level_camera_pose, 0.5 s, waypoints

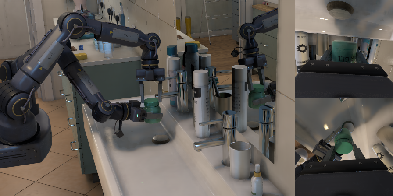R -21 621 1804, -2 96 -27, 99 -1 -11, 56. L -11 678 1808, 86 25 45, -47 0 88, 67. Camera 792, -2 32 95, 100 6 0
R495655701498596473599499489056 L497670702586525545453500588067

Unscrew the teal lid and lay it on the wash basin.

R494655701523596485555500583047 L497669702586526543455500590057
